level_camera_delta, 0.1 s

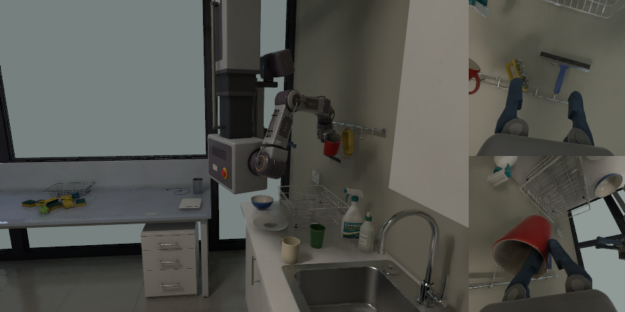R 451 202 1385, 24 81 53, -96 12 26, 3. L 347 271 1649, 94 34 0, 0 0 100, 72. Base. Camera 1628, 0 20 98, 100 0 0

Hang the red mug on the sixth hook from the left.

R505499496500500500497 L500500500 B500500500
